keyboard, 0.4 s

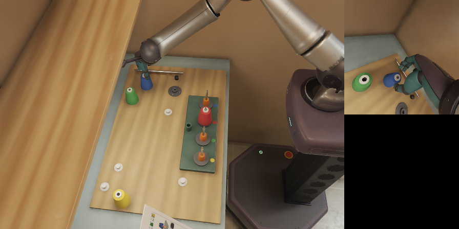R -157 856 779, 0 100 -1, -38 1 92, 46, tips 15 16 124, 24 77 125, 7 77 125, -10 40 66, -21 39 60. Base. Camera 1758, -4 83 55, 100 5 0

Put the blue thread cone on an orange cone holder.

> a1 f24 s1 i1
